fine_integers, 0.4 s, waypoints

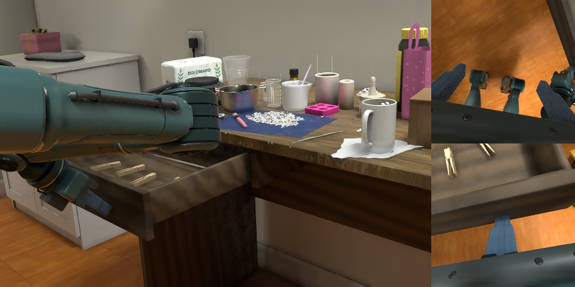R 458 -252 19, 48 -48 -74, -71 -71 0, 0. L 487 32 266, 0 0 -100, 0 -100 0, 110. Camera -378 -490 384, 96 3 -29, 1 -100 -6
45835,-25221,1916,24936,-10305,9632,0,48746,3183,26591,31414,32,2,11000

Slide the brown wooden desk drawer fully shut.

57130,-36404,1699,24004,-9922,10989,0,48767,3163,26578,31420,35,-1,11000
